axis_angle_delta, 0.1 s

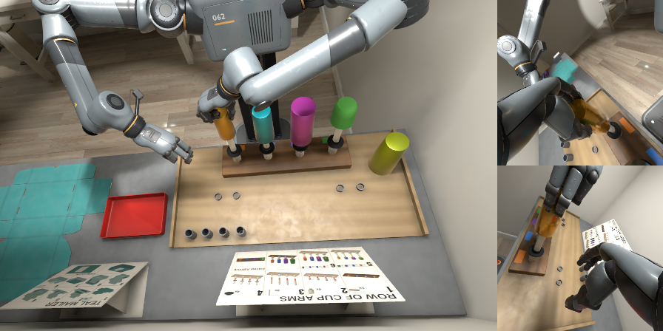R 441 -258 275, 0 1 -100, 50 87 1, 68, tips 17 4 123, 27 89 125, 6 89 125, -13 41 67. L 370 -106 327, 1 2 -100, 18 98 2, 43, tips 17 -16 123, 26 -76 125, 6 -75 125, -14 -42 56. Base. Camera 848 23 948, -44 -9 -89, 9 99 -14

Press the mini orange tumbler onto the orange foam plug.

right position: 0.0 0.0 0.0; gripper: 6.8; thumb: 0.0 -0.1 0.0; index: 0.0 0.0 0.0; middle: 0.0 0.0 0.0; ring: 0.0 0.0 -0.1
left position: 0.0 0.0 -1.6; rotation: -0.65 -0.75 0.12 0.2; gripper: 2.8; thumb: 0.3 -3.1 -0.8; index: -0.1 1.6 -0.3; middle: 0.0 1.6 -0.5; ring: 0.0 0.0 0.0
base: 0.0 0.0 0.0
